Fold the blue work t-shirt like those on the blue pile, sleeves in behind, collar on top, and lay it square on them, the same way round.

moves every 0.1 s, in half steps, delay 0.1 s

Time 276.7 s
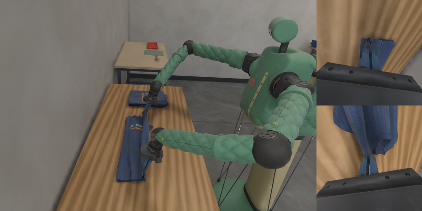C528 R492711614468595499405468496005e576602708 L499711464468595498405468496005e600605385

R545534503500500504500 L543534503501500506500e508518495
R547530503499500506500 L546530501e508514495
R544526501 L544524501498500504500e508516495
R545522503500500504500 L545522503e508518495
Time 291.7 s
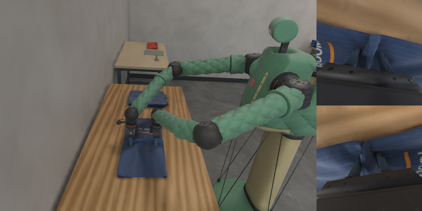C528 R470726538499600499496501600034e542626633 L510726540499600500504500400042e562627433

R502506502500500500490 L504506502500498500490
R502508504500500498490 L502506500500500500490
R502508504500500498490 L502506500500500500490
R502506504502500500490 L502506502500500500490
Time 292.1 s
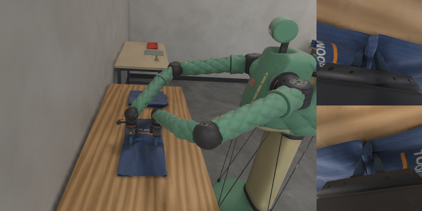C528 R470726538500600499496501600020e542626633 L510726540499600500504500400024e562627433

R502506504502500500490 L504506502500500500490
R502508504500500500492 L504506500500500500490
R502506504500502500494 L504506500500500500492
R502506504500502500495 L504506500500500500493
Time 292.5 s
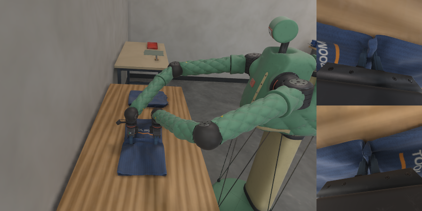C528 R470726538500600500496500600009e542626633 L510726540499600500504500400010e562627433

R502508504500500500500 L502506502500500500495
L502506502500500498495
L504506502500500498495
R502506502
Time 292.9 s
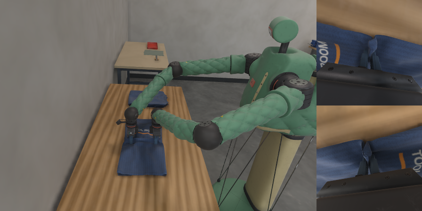C528 R470726538500600500496500600009e542626633 L510726540499600500504500400009e562627433

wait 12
R502502504 L504502500
R502498504 L504496500498502498500
R502492504 L504490500
R502482504502500500500 L504482502
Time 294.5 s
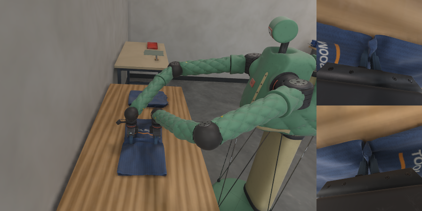C528 R470726538500600499496501600008e542625633 L510725540500600500503500400009e562626433

R504474504 L504474502
R504468502 L502468502
R502462502 L502464502
R502460502 L502462502
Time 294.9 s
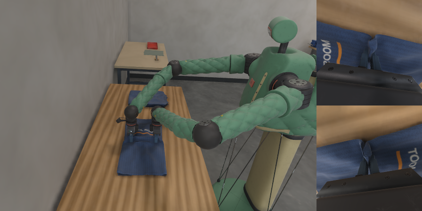C528 R470721538500600500496500600008e542622635 L510720540500600500503500400009e562624432

R502460502 L502462500e496484502
R502462502 L502462502
R500460502 L502460504
R500458502 L502460502
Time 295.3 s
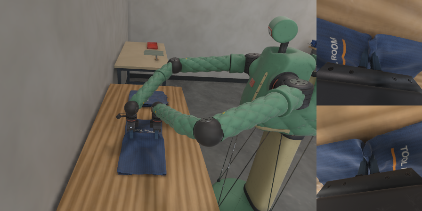C528 R470713538500600500496500600008e542618636 L510713539500600500503500400009e562619430

R502458502 L502460502
R504460502 L502460502
R504460502 L502460502
R502458502 L502458502e495484507
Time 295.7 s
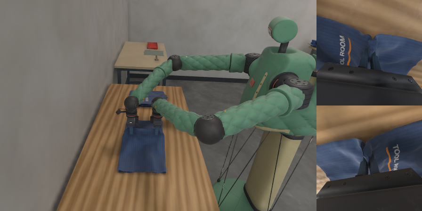C528 R470704538500600500496500600008e542613638 L510704540500600500503500400009e562616429

R502460500 L502460502e495484507
R502460502 L500460500e496488504
R502460502 L502460500e496490504
R502458502 L502458502
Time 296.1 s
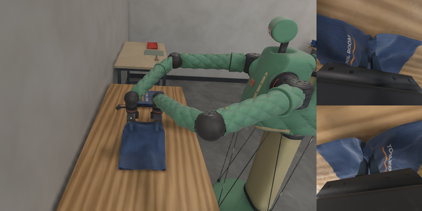C528 R470697538500600500496500600008e541609639 L510697539500600499503499400009e563611428

R502462502 L502462504
R502466502 L502468502
R502474502 L502476502
R502482502 L502482502
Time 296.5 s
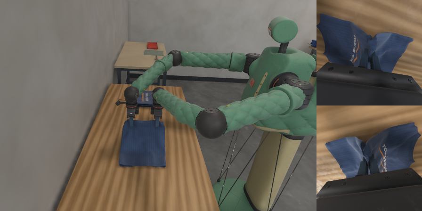C528 R470690538500600500496500600008e541606640 L510690539500600499503499400009e563608428

R502490502
L502494502
R502496502
hold
hold
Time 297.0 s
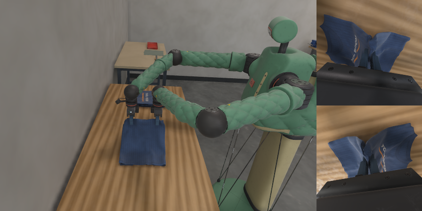C528 R470688538500600500496500600008e541605640 L510688540500600499503499400009e563607428

R502496502
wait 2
R502490502 L502492502500498502500
R500480502 L500484502
R500474502 L500478502
R502474502 L502476502
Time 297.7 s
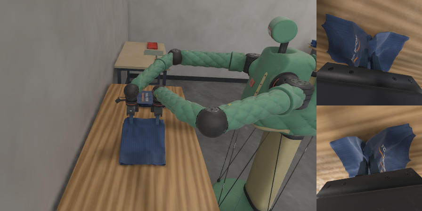C528 R470685538500600500496500600008e541604640 L510685540499600500504500400009e563606427

R502472502 L502472502500498500500
R502468502e496506484 L502466502e497490506
R502462502e496492484 L502462502e496486504
R504462502e496488482 L504462502e494488505
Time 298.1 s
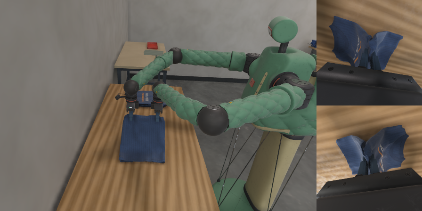C528 R470680538500600500496500600008e542601641 L510680540499600500505500400009e563603427

R502460500e501490488 L504464502e494492505
R504462502e496504484 L502462502e497492506
R502462502e498496486 L502460502e497492506
R502462502e498492484 L502460502e496494504
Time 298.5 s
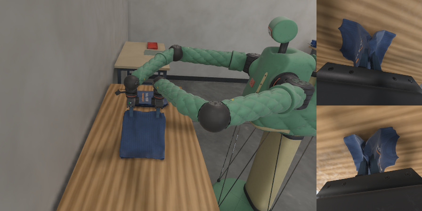C528 R470672538500600500496500600008e542597642 L510672539500600500505500400009e564599426

R500458502e498490484 L502460502500500500500e496492504
R504462502 L502464502e497488506
R502460502 L502462502e497488506
R502460502 L502460502
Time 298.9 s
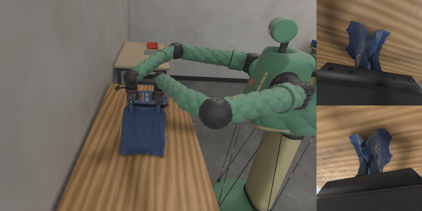C528 R470665538500600500496500600008e542593642 L510665540499600500505500400009e564595426

R502460502 L502460502
R504462502 L502462502
R502460502 L502460502
R502460502 L502460502
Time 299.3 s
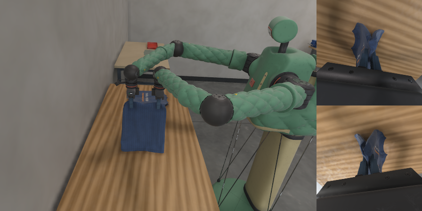C528 R470657538500600500496500600008e543589642 L510657539500600500505500400009e564592425

R502460502 L502460502
R502460502 L502462502
R502462502 L502462502
R502462502 L502460502e497484508
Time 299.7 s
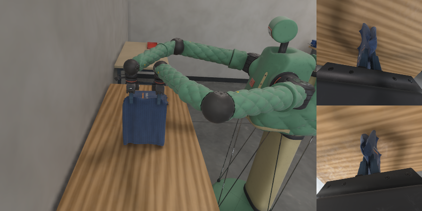C528 R470649538500600500496500600008e543585642 L510649539500600500505500400009e565588425

R502460502 L502460502
R504458502 L504460502
R504462502 L504464502
R502466502 L502466502
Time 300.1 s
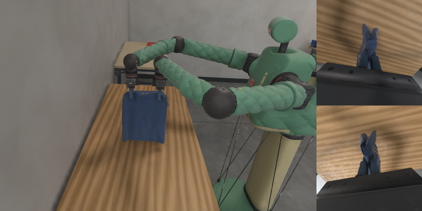C528 R470641538500600500496500600008e543581642 L510641539499600500505500400009e565584425

R502472502 L502472502
R502474502 L502474504
R502480502 L502480504
R502484502 L502484502
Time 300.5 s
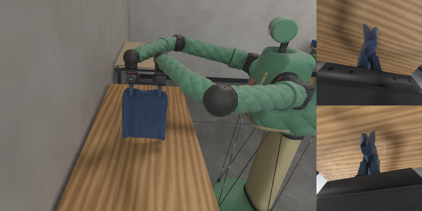C528 R470637538500600500496500600008e544579642 L510637539500600500505500400009e566582426

R504488502 L502488502
hold
hold
hold
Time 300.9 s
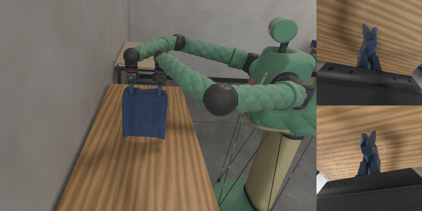C528 R470636538500600500496500600008e544579642 L510636539500600500505500400009e566582426

hold
hold
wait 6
R507496505498502500500 L506496501500504500500
R511496509498506500500 L510496501500508500500
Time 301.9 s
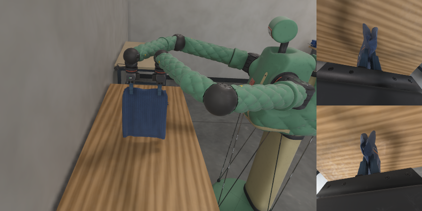C528 R470636538500600500496500600008e544579643 L510636539500600500504500400009e566582426

R515494512498510500500 L516494500500510500500
R518492514500512500500 L518492500500510500500
R522492518500514500500 L522490498500512500500
R526492519500516500500 L526490495500516500500
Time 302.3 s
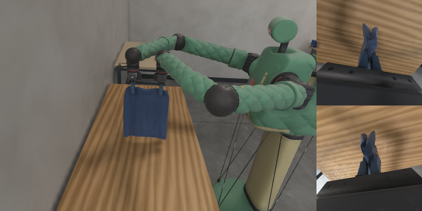C528 R473635540500600499504501600008e545578647 L513635539500600500497500400009e567582424

R530490521500518500500 L530490495498520500500e502504496
R535488524500520498500 L532490495498522498500e502498498
R539488526500524498500 L534488494500522498500
R543488529500526500500e509494525 L536488494500524500500
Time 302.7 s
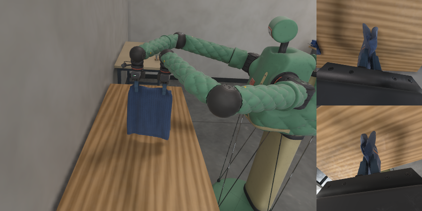C528 R479634545500600499517501598008e547577654 L519634537500600500482500402009e569580421

R545486527500526500500 L536488494500526500500
R547488527500526498500 L536488494500528500500
R547490527500526498500 L535490492500526500500
R545490527500526500500 L533492492500526500500
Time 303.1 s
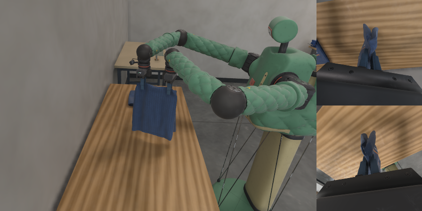C528 R490632551500600499538501592008e551573663 L527632535500600500462500407009e571581417

R547492525500526500500 L531492493500526500500
R549492525500526498500 L531492493500526500500
R551492523500526498500 L531492493500526500500
R551492523500526498500 L531492493500526500500
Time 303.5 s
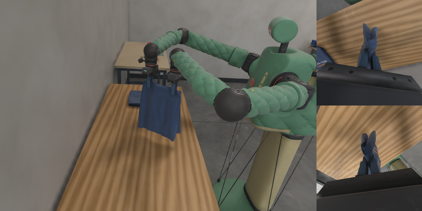C528 R498631555500600499553501585008e555572671 L533631534500600500447500415009e574581414

R553492522500526500500 L532492495498526498500
R553492522500526500500 L530494495498526498500e502504496
R553494520500526498500 L530494495500526500500e504504496
R555496520500526498500 L529494493500528500500e505508491
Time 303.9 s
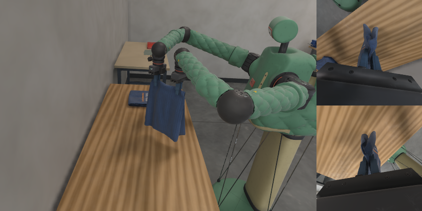C528 R509630560499600499568501573008e559570678 L538630532500600500432500427009e575581412

R556496518502526498500 L529494493500528500500e505508491
R556494516502526500500 L528496495500526500500
R556494516500526500500e512494517 L528496495500526500500
R556496516500526500500e512496519 L528496495500526500500
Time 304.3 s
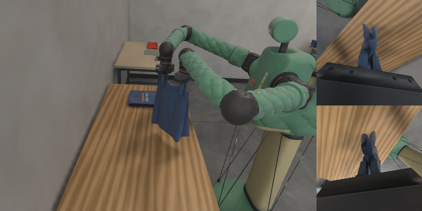C528 R520630564499600500581501559008e563568684 L544630531500600500419500441009e577582409

R558498516500526498500e512496519 L526496497500526500500
R558498514500526498500 L526496497500526500500
R558496514500526498500 L526498497500526500500
R558496512500526500500 L524498497500526500500
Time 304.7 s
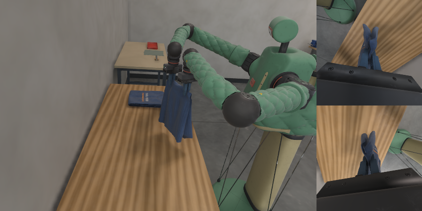C528 R532630567500600499590501543008e567566689 L549629530500600500409500458009e578582408

R560498512500528500500 L524498499500528500500
R559498510500526498500 L524498499500526500500
R557496508500524498500 L524498499500524500500
R551496506500522500500 L522496502500522500500
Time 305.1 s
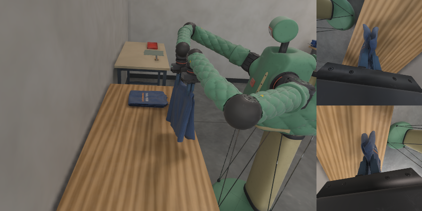C528 R544630569500600499597500525008e570564693 L554630529500600500403500475008e579584407

R547498507500520500500e507494505 L520498502500522500500
R541498506500518500500e506490503 L516498502500518500500
R534498502500516498500e508478499 L514498502500516500500
R530498501500514498500e513458493 L512498501500514500500
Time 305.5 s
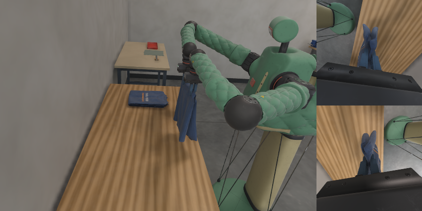C528 R553630570499600499599501511008e573560694 L557630530500600500401500489008e579584406

R526498499500510500500e522424483 L510498501500510500500
R520496502500506500500e530408477 L508496501500506500500
R512494501500504500500e518440482 L508496499500504500500
hold
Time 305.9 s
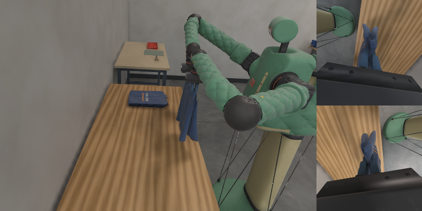C528 R557630570500600499600500505008e579544691 L559630530500600500400500496008e579584406

R500498502
hold
hold
hold
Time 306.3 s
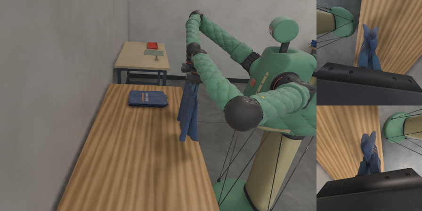C528 R557630571500600499600500504008e579544691 L559630530500600500400500496008e579585406

R506496497
hold
R504496498
hold
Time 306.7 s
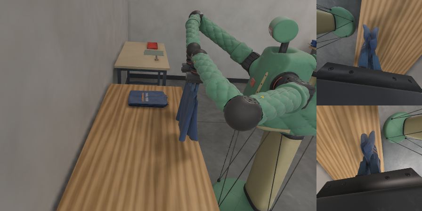C528 R557630570500600499600500504008e579544691 L559630530500600500400500496008e579585406

hold
hold
hold
hold
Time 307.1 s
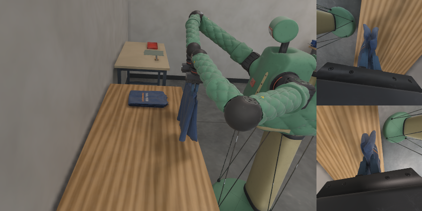C528 R557630570500600499600500504008e579544691 L559630530500600500400500496008e579585406

hold
hold
hold
hold
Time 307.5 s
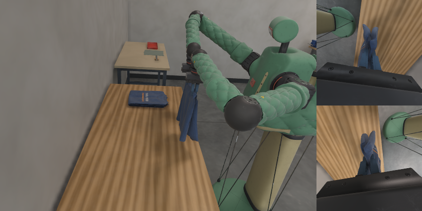C528 R557630570500600499600500504008e579544691 L559630530500600500400500496008e579585406

hold
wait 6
B500499500
B500495500
B501489500
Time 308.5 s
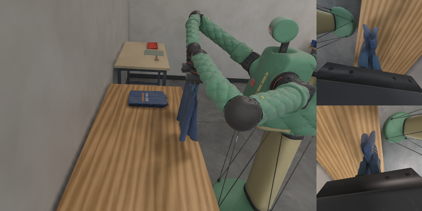C528 R557630571500600499600500504008e579544692 L559630530500600500400500496008e579585407

B501484500
B501478500
B502472500
B502467500
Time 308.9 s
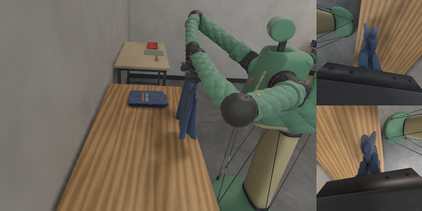C528 R556630580500600499600500504008e578544701 L558630539500600500400500496008e578584417

B502463500
B502458500
B503453500
B503450500
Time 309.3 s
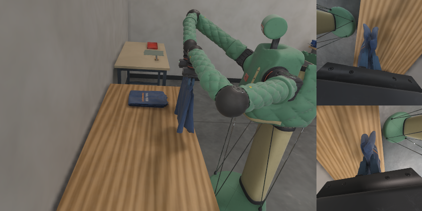C528 R554630597500600499600500504008e576544718 L556630557500600500400500496008e576585434

B503447500
B503442500
B503440500
B503438500
